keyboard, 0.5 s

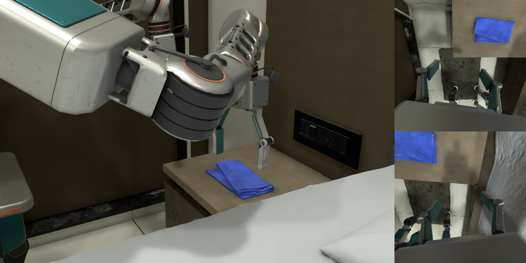R 88 397 913, -1 100 -3, 71 -1 -70, 112. L -88 359 1268, 9 100 -1, 30 -4 -95, 113. Camera 588, 0 35 94, 100 1 0

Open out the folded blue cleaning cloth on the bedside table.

R> d13 f6 w44 k2 q18 j1 x15 L> d11 r12 s15 e12 l6 x15
